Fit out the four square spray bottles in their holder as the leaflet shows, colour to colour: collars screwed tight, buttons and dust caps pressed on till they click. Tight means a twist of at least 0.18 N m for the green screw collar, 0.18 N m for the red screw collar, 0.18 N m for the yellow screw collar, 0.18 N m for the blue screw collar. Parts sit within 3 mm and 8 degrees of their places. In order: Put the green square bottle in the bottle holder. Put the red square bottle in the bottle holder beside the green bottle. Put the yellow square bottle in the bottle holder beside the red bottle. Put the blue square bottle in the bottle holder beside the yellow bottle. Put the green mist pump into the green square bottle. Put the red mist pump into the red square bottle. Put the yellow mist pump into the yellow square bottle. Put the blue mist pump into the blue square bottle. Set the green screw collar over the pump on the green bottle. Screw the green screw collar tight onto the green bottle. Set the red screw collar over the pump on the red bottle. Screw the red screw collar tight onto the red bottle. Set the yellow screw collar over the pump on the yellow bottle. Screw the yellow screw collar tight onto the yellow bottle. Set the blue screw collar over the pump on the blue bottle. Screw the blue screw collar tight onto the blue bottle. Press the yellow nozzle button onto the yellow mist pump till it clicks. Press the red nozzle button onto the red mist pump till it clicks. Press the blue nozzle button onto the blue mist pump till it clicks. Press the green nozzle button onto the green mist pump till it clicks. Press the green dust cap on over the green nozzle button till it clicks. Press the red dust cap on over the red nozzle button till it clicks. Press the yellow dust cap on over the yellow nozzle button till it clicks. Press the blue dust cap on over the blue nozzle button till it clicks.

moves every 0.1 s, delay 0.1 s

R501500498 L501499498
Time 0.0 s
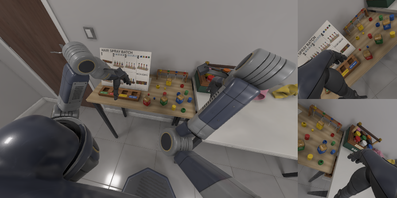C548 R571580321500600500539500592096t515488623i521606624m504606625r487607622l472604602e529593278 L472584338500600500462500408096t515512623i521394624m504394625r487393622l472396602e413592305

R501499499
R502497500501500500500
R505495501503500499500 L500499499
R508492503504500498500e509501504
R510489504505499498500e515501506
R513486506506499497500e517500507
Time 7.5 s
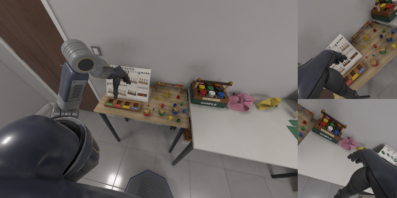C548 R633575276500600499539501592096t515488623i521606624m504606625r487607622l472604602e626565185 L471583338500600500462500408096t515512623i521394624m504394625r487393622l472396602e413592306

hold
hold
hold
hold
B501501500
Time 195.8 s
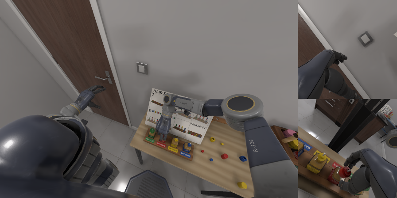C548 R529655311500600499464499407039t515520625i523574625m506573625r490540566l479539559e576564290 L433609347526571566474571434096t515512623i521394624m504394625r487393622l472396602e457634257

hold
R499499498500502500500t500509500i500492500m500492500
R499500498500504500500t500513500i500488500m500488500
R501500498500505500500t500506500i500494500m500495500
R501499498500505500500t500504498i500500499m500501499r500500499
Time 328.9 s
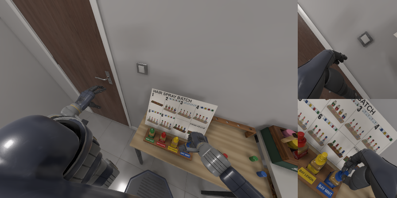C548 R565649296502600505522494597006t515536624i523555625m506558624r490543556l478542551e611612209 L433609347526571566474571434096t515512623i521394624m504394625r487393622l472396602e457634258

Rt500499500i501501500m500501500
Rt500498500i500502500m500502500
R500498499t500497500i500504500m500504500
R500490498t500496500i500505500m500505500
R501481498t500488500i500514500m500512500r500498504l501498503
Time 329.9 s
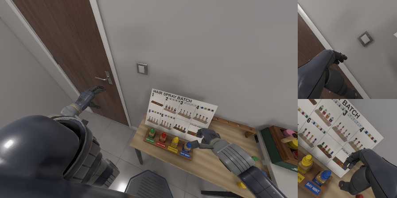C548 R576635294502600503525496597041t515519624i524575626m506575625r490541562l478540556e615607208 L433609347526571566474571434096t515512623i521394624m504394625r487393622l472396602e458634257

R547482490498502501500r500500502
R546483490499503500500r500500502e507477473
R543483491499502500500l500500502
R533483494499501500500r500499501
R521484497r500499501
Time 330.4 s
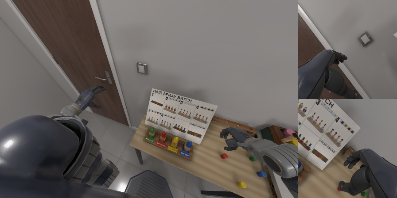C548 R600625289501600500529499596042t515518624i524575626m506575625r490541565l478540559e620594193 L432609347526571566474571434096t515512623i521394624m504394625r487393622l472396602e457634258

R510491499l501499501
R503497499
hold
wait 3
R499500499
R499501499
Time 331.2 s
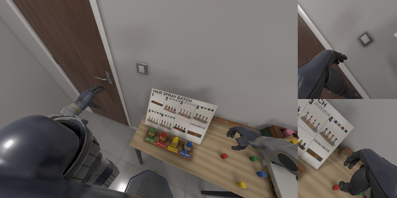C548 R604622289501600500529500596042t515518624i524575626m506575625r490540566l479539560e621591192 L432609347526571566474571434096t515512623i521394624m504394625r487393622l472396602e457634258

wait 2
R499499499
hold
B500503495
B498512482
B497524464
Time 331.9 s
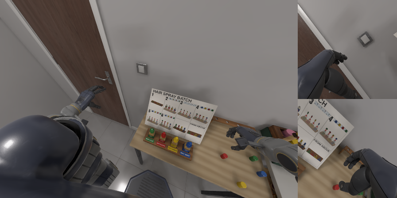C548 R604622289501600500529500596042t515518624i524575626m506575625r490540566l479539560e620591192 L432609347526571566474571434096t515512623i521394624m504394625r487393622l472396602e457634258

B497534449
B497539442
B496539443
B496533450
B498523464
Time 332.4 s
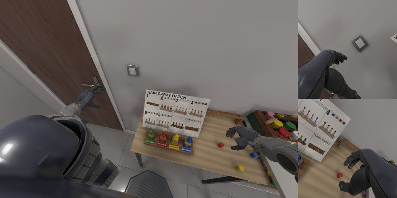C548 R604621289501600500529499596042t515518624i524575626m506575625r490540566l479539560e622591192 L432609347526571566474571434096t515512623i521394624m504394625r487393622l472396602e458634258

B499511483
hold
hold
hold
R497498499500500500500
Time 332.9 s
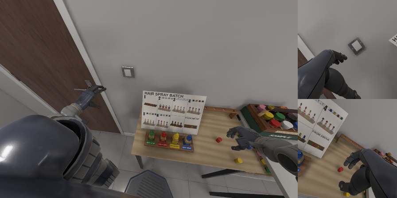C548 R604622289500600500529500596042t515518624i524575626m506575625r490540566l479539560e620591191 L433609347526571566474571434096t515512623i521394624m504394625r487393622l472396602e457634257

hold
hold
hold
hold
hold
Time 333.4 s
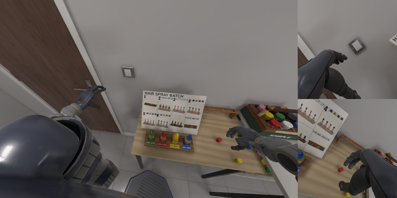C548 R604622289500600500529500596042t515518624i524575626m506575625r490540566l479539560e621591192 L433609347526571566474571434096t515512623i521394624m504394625r487393622l472396602e458634257

R499502499 L500502499
R499507499e500508500 L499508499e500508500
R499514499e501516500 L498515499e499517500
R499520499e500521500 L499520499e500521500
R499525499e498523499 L500524499e503520499
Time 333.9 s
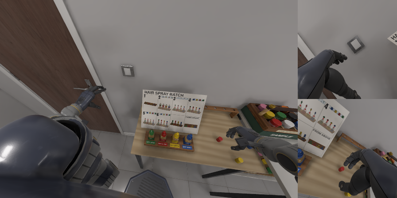C548 R604622289500600500529500596042t515518624i524575626m506575625r490540566l479539560e621591192 L432609347526571566474571434096t515512623i521394624m504394625r487393622l472396602e457634258

R500525499e498523499 L500525499e503520499
R500520499e500521500 L499521499e501520500
R499518499e500520501 L499519499e500520500
R499519499e500519500 L499519499e500520500
R499519499e500519500 L499520499e500520500
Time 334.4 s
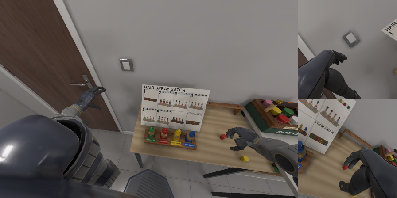C548 R604623289500600500529500596042t515518624i524575626m506575625r490540566l479539560e620592191 L432611347526571566474571435096t515512623i521394624m504394625r487393622l472396602e458634257

R499519499e501519501 L500519499e499520500
R499520499e500520501 L500520499e500520500
R500520499e500520501 L499520499e500520500
R500519499e500520500 L499519499e499520500
R499518500e501520501 L499518499e499520500
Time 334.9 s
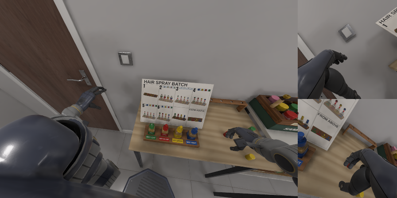C548 R604624289500600500529500596042t515518624i524575626m506575625r490540566l479539560e620592191 L433611347526571566474571434096t515512623i521394624m504394625r487393622l472396602e458634257

R499516500e502518502 L499516499e498520501
R499511499e503515502 L499512499e496518502
Le497510501
hold
R500500499
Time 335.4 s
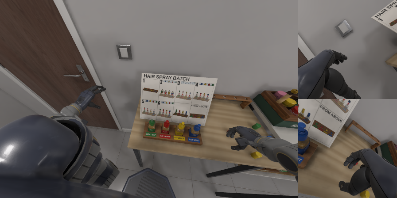C548 R604621289500600500529500596042t515518624i524575626m506575625r490540566l479539560e621591192 L432609347526571566474571434096t515512623i521394624m504394625r487393622l472396602e457634258

hold
hold
hold
Li499500500m500505500r500501500
Li497500500m500529496r500518501l500505503
Li496500500m501553477r501548490l503533506
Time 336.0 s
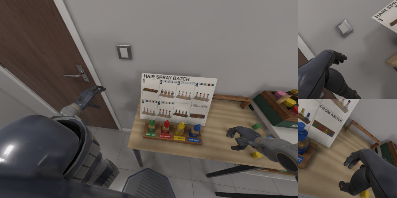C548 R604622289500600500529500596042t515518624i524575626m506575625r490540566l479539560e621591192 L432609347526571566474571434096t515512623i520394624m504398625r487395622l472396602e457634258

Li496500500m502551460r502562461l507560489
Li497500500m502529456r502542450l507556459
Lr501515460l502527455
Lm500501490l501504474
Lm500501497l500499491
